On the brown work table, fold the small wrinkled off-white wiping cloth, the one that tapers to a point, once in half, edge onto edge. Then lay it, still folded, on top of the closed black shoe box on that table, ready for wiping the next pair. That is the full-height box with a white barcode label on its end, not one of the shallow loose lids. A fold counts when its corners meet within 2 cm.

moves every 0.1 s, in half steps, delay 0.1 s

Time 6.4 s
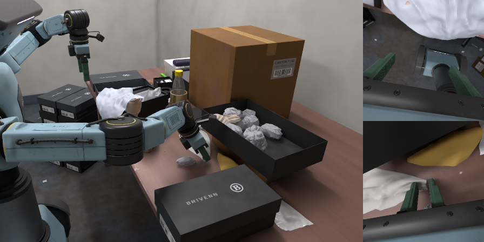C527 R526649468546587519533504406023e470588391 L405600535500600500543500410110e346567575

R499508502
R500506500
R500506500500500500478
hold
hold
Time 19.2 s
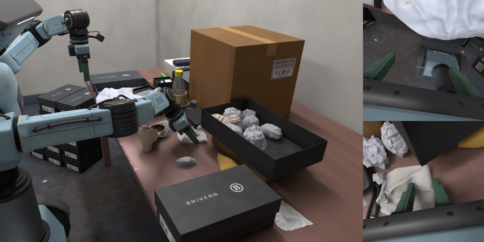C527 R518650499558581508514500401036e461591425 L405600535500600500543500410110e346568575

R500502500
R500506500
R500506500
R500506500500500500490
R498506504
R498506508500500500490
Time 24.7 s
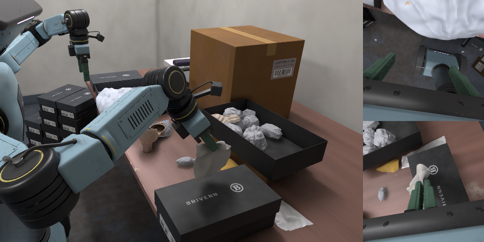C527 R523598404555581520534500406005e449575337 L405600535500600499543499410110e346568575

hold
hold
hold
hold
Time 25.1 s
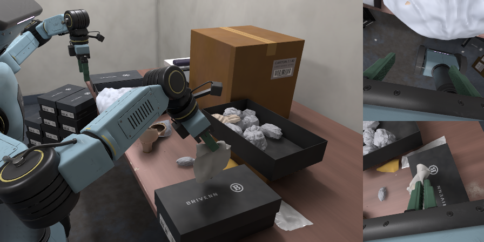C527 R523598404555581520534500406005e449575337 L405600535500600500543500410110e346568575

hold
hold
hold
hold
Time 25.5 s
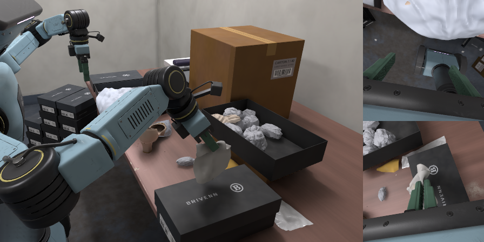C527 R523598404555581520534500406005e449575337 L405600535500600500543500410110e346568575

hold
hold
hold
hold
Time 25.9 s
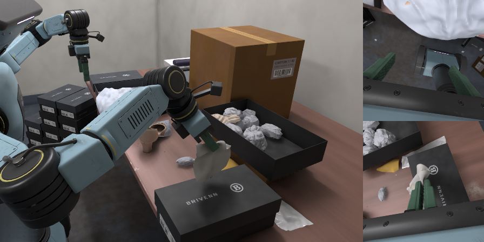C527 R523598404555581520534500406005e449575337 L405600535500600500543500410110e346568575

hold
hold
hold
hold
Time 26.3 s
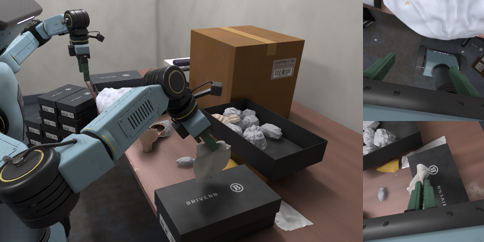C527 R523598404555581520534500406005e449575337 L405600535500600500543500410110e346568575

hold
R502522496
R503546493
R508564482
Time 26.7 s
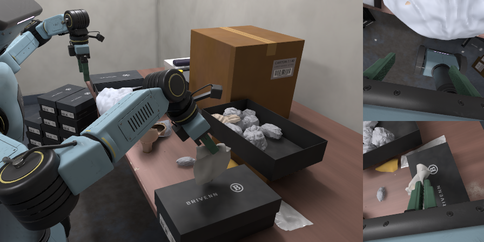C527 R524601404555581520534500406005e449576336 L405600535500600499543499410110e346567575

R514568469
R519564458
R522556453
R521548455
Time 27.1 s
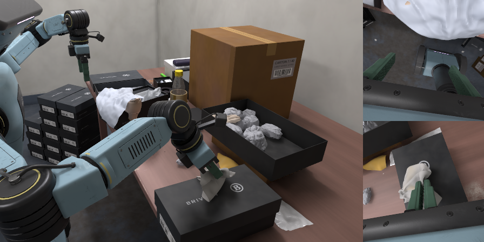C527 R527615397555581520534500406005e446581333 L405600535500600499543499410110e346568575

R517542459
R512532470
R508520484500500500531
R503510493
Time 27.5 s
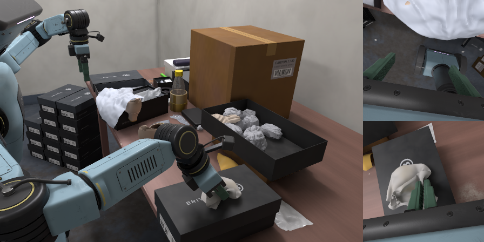C527 R530623389555581520534500406005e443584330 L405600535500600500543499410110e346568575

hold
hold
hold
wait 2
R500496500
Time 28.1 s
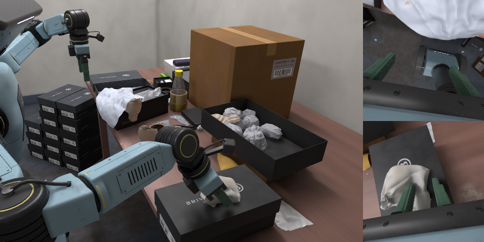C527 R530624389555581520534500406036e443585329 L405600535500600500543500410110e346568575

R500484500
R500470500
R499452506
R498442510
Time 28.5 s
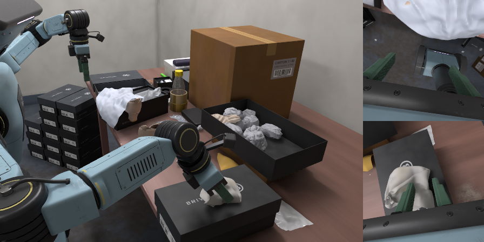C527 R530620389555581520534500406036e443584329 L405600535500600500543500410110e346568575

R495450511
R496464509
R497482505
hold
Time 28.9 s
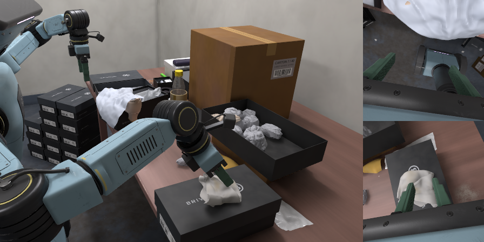C527 R530610391555581520534500406036e444582331 L405600535500600500543500410110e346568575

hold
hold
R498504504497498505500e506492507
R496508505496498514505e511484514
R495510506492498523500
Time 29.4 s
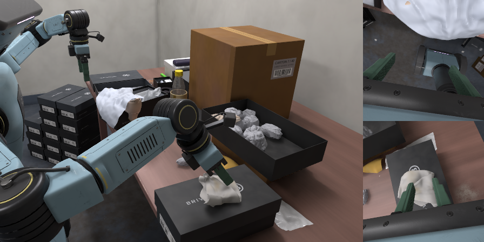C527 R529610391553582520535500406036e445581332 L405600535500600500543500410110e346568575

R493512506488498530503
R490514507486498531500
R490514507486498531503
R490514507488498532500
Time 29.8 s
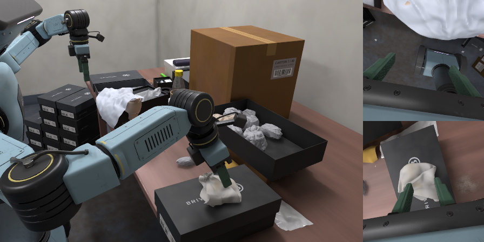C527 R528612393536592514536500407044e451577339 L405600535500600500543500410110e346567575

R490514507488498530505
R491520509491498524500
R491528511493498515506
R492536512
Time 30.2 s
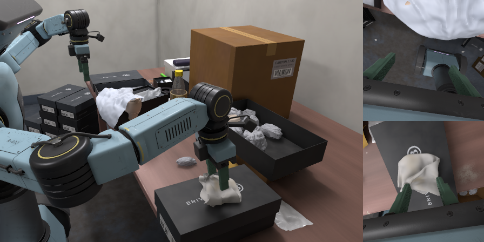C527 R526616394514599507538501407052e457575348 L405600535500600500543500410110e346567575

R495540511499500502503
R496536509
R497528507
R497518503
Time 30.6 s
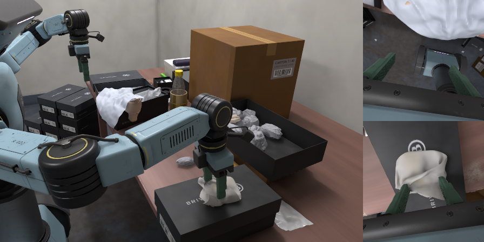C527 R524624397511599505538500408061e458578349 L405600535500600500543500410110e346568575

R499512502
R499506502
hold
hold
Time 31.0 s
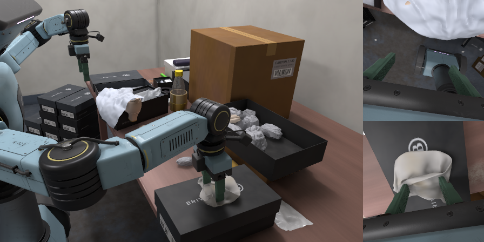C527 R524626397512599505538500408061e458578349 L405600535500600499543499410110e346567575

R499484502
R497460501
R485432495503500493500
R470414488507500485500
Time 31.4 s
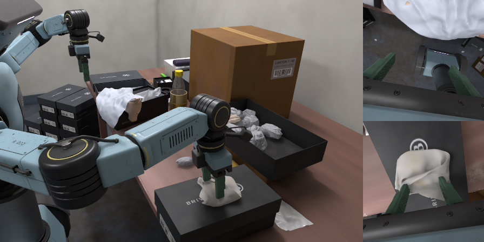C527 R524622397511599505538500408061e458577349 L405600535500600500543500410110e346568575

R456412480510500478500
R448422478513500473500
R454440481511500476500
R468458488508500484500
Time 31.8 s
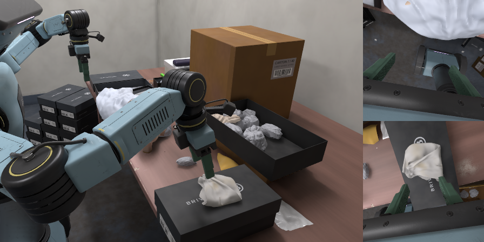C527 R515604394527596511538500408061e449575337 L405600535500600499543499410110e346568575

R485480493
R496494498
hold
hold
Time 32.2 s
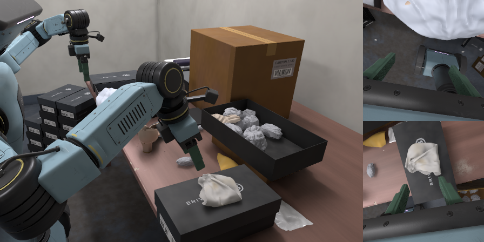C527 R511599392535593514538500408061e445576332 L405600535500600499543499410110e346568575

R503508508493500501492
R505516518484502501482e518484524
R511526529475504502500e530478540
R515530535469504501489e538478555
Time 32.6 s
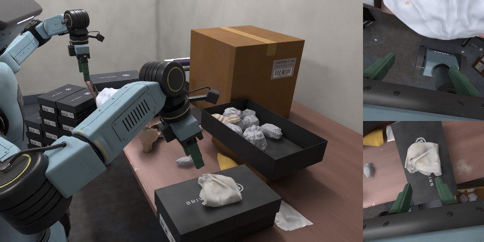C527 R511600394534594509538495408043e447575335 L405600535500600500543500410110e346568575

R513536539464504501500
R513534539464504501493
R515534535465504499500
R515536529467504500500
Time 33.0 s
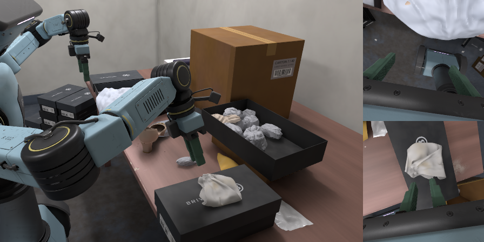C527 R514607402532593484535473410025e456570349 L405600535500600500543500410110e346568575

R517538516479504502500
R518540504491502500500
R519542493
R516540490
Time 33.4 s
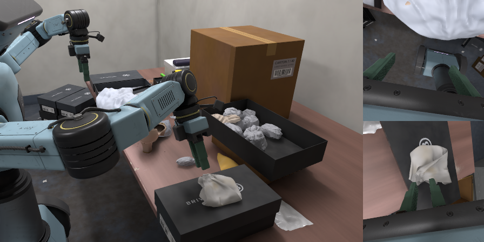C527 R518616406531590468533458415024e462571359 L405600535500600500543500410110e346568575

R513532491
R510522493
R504512495
R501502498500500500500
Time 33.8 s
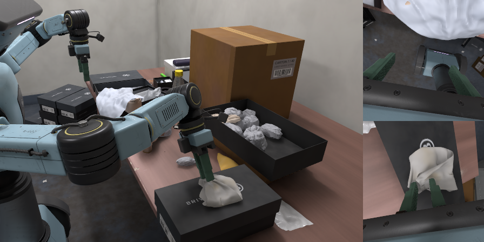C527 R521623404531589468533458415024e462574359 L405600535500600500543499410110e346568575

hold
hold
hold
R499492506512502508500
R497488512521502516500
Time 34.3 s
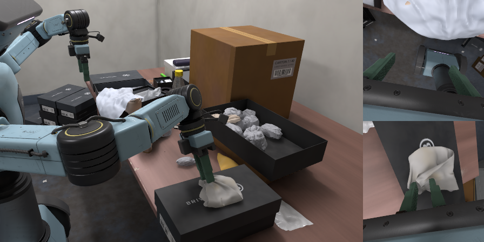C527 R521623404531589468533458415024e462574359 L405600535500600500543499410110e346568575

R495498511526502521500
R496512509524502520500
R499518502518502513500
R501518498
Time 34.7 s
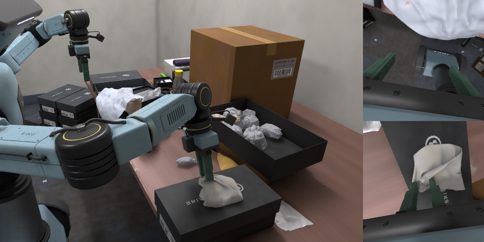C527 R520623406518597484536478409024e462575358 L405600535500600500543499410110e346568575

R499510497504500502500
hold
hold
hold
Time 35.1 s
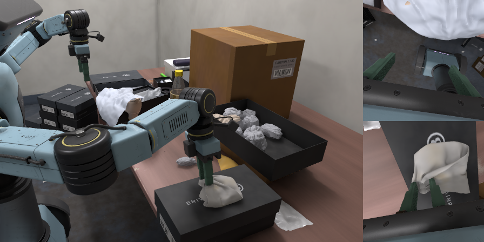C527 R520625406516598488536483408024e462577356 L405600535500600500543499410110e346568575

R503502499498500499490
R504504495498500499490
R503504495498500499490
hold
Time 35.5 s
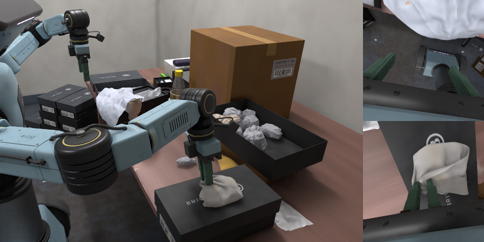C527 R521626405516598487536482408012e462577357 L405600535500600499543499410110e346568575

R501500498
R501500498500500500494
R501500498500500500494
R500500500
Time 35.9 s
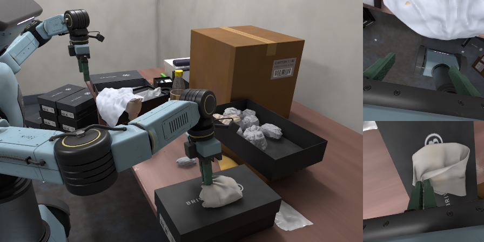C527 R521626405516598487536482408005e462577356 L405600535500600500543499410110e346568575

hold
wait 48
R501492498498500499500
R502482496496500498500
R502472492493500497500e498480504
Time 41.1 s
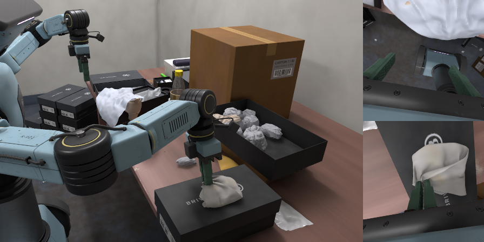C527 R521625405516598486536481409005e462577356 L405600535500600500543500410110e346568575

R502466490489500495500
R503470493491500496500
R503480495493500497500
hold
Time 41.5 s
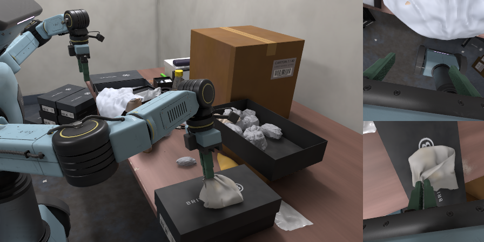C527 R521619403519596480535475410005e462573357 L405600535500600500543499410110e346568575

hold
R500500500
hold
R499502502
R495520511499502502500
R492536518499502502517
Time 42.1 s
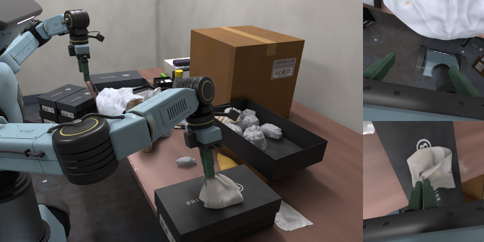C527 R522618403520596479535473410005e462572358 L405600535500600500543500410110e346568575

R494528513
R498510504
hold
R500498500
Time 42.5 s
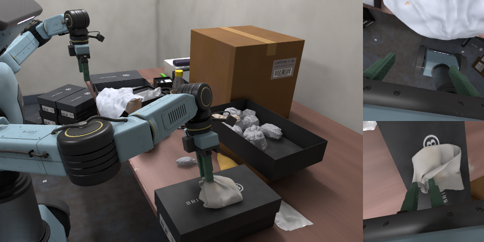C527 R520623405519596478535473410022e462574359 L405600535500600500543499410110e346568575

R499490502497498497500
R497480505495498491500
R495468506495496487500
R494462508494496484500
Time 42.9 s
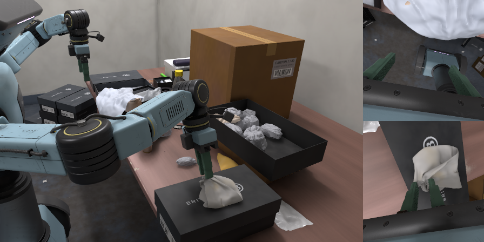C527 R520620406523594476534469411022e462573359 L405600535500600500543499410110e346568575

R495466506493498486500
R497476505495498491500
R499488502497498497500
hold
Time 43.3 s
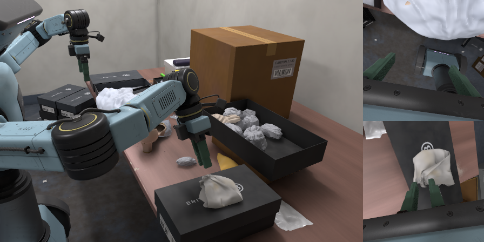C527 R519614407532591473533463413022e461570358 L405600535500600500543499410110e346568575

hold
hold
R497504501494502499500
R497506503484502497500
R497508505476502495500
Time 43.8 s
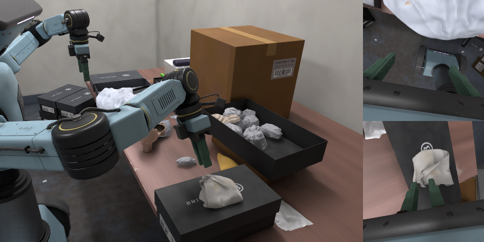C527 R519614407532590471533461414022e462570359 L405600535500600500543500410110e346568575

R496510505469504495500
R496512505465504495500e511482553
R496512505465504495500e507476556
R498512499472504494500e506486545
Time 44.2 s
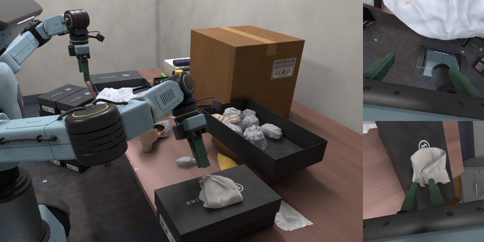C527 R518616408534581452529442424022e464568368 L405600535500600500543500410110e346568575

R503518493480502495500e507504528
R509522484487502499500
R512526479
R509522480500500500500
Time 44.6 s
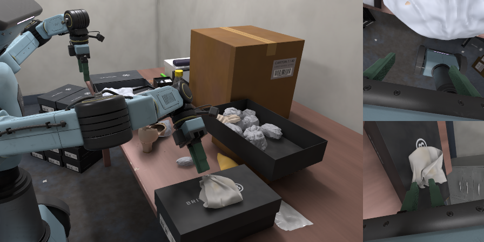C527 R519620407535570438526429434022e466568375 L405600535500600500543500410110e346567575

R507514485
hold
hold
R500502500
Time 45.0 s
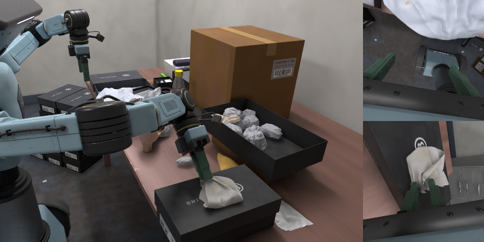C527 R520623404535570438526429434022e466569373 L405600535500600500543499410110e346568575

hold
R500500500
hold
hold
R501496498500500500492
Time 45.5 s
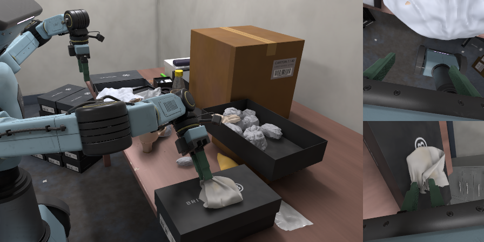C527 R520623404535570438526429434022e466569373 L405600535500600500543499410110e346568575

R503494497500500500478
hold
R501498498
hold
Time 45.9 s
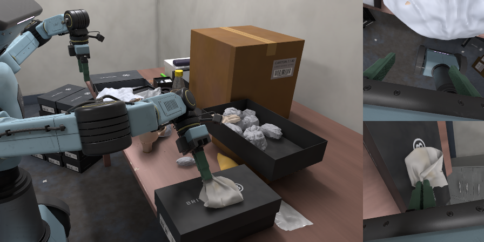C527 R521622403535570438526429434003e466569373 L405600535500600500543499410110e346568575

R500500500
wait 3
R500490500
R499480497502500501500
R501468494
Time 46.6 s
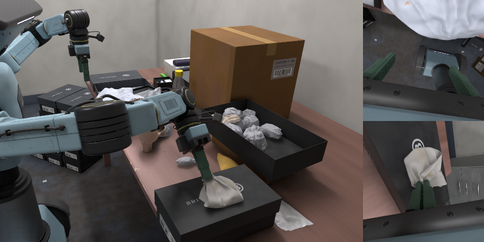C527 R521621403535570438526429434003e466569373 L405600535500600500543500410110e346568575

R505462489504500500500
R507460485504500500500
R506462483504500502500
R505470485504500502500
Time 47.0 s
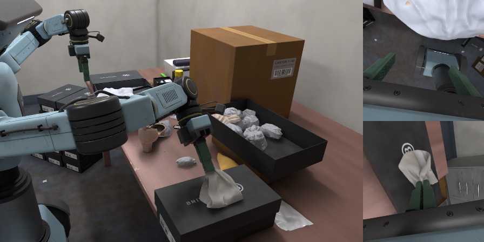C527 R522613400535572441526432432003e464566370 L405600535500600500543499410110e346568575

R505480489
R503490495502500501500
hold
hold
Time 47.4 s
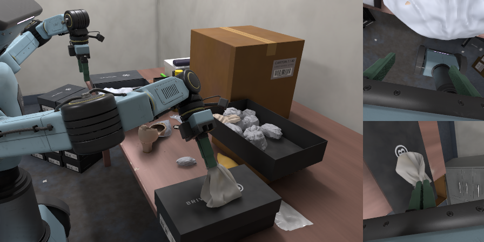C527 R522609399534574442527433431003e463564367 L405600535500600499543499410110e346568575

hold
R501500498491500496500
R502500496481500493500
R503498497474500490500
R504496495468500488500
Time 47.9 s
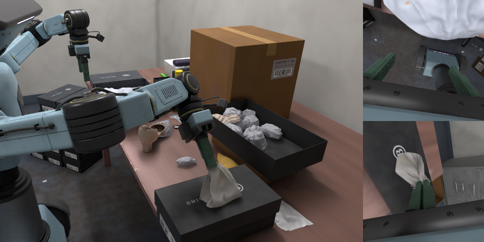C527 R522609398536569437525428435003e463564369 L405600535500600500543500410110e346568575

R503496495465500486500
R503496495465500486500
R502496496470500488500
R501498498477500492500
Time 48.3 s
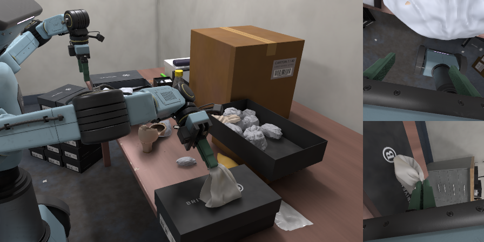C527 R523608397542547422517412456003e465565376 L405600535500600500543500410110e346568575

R497508507489500495500
R492518516498500499500
R486530525505500503500
R485540528511500505500
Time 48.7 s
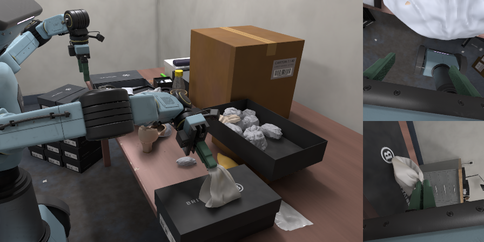C527 R522610399543538418514408465003e466566380 L405600535500600500543500410110e346568575

R488546525519500507500
R492544518523500508500e502508496
R495536511520500509500e501506494
R497524507513500506500
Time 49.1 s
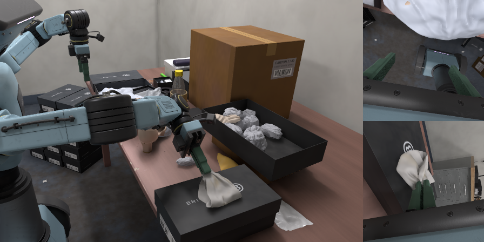C527 R520619404541550424518413454003e467569381 L405600535500600500543500410110e346568575

R498512504507502503500
R499504502
hold
hold
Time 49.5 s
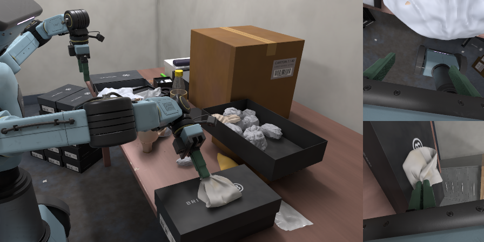C527 R519622405539556427520417448003e467570380 L405600535500600499543499410110e346568575

hold
R500498500500498500515
R501496498
R502496496
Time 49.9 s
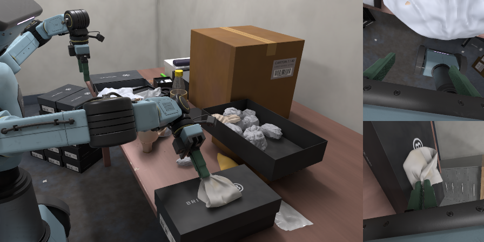C527 R519622405540556427521417448012e467570380 L405600535500600500543499410110e346568575

R501496498
R497490505
R491484514
R486476522e496478514
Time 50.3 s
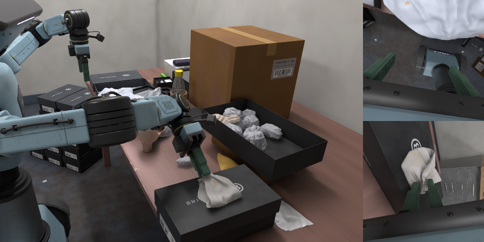C527 R519620405540556427521417448018e467570380 L405600535500600500543500410110e346568575

R483468523503498499504e491464514
R481464518513496501500
R480462511525494503503
R481460502531494503500
